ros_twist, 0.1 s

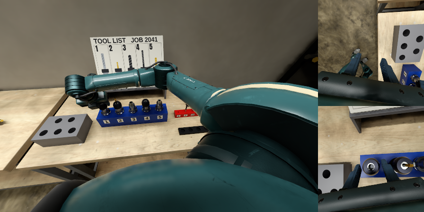R 578 -75 947, 44 -20 -88, -41 -91 0, 52. L 493 266 1052, 0 0 -100, 64 -77 0, 50. Base. Head -40 46. Camera 91 -52 1336, 53 -45 -72, -64 -76 0

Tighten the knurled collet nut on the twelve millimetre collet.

right_twist: {linear: {x: 0.005, y: -0.002, z: -0.002}, angular: {x: 0.07, y: 0.36, z: 0.25}}
right_gripper: {position: 0.052}
left_twist: {linear: {x: 0.000, y: 0.000, z: 0.000}, angular: {x: 0.00, y: 0.00, z: 0.00}}
left_gripper: {position: 0.050}
cmd_vel: {linear: {x: 0.000, y: 0.000}, angular: {z: 0.00}}
head: {pan: 0.00, tilt: 0.00}
